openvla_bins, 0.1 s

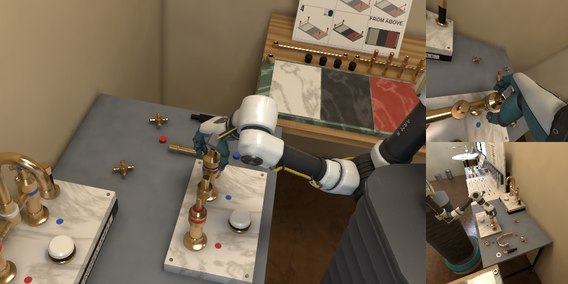R -4 37 1092, -7 72 69, -66 -55 51, 53, tips 15 12 124, 24 81 125, 6 80 125, -10 41 62, -22 39 56. Base. Camera 938, 8 -72 -69

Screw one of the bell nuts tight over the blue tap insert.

128 128 128 132 101 101 140 128 128 128 128 128 128 128 128 128 128 128 129 128 128 129 128 128 128
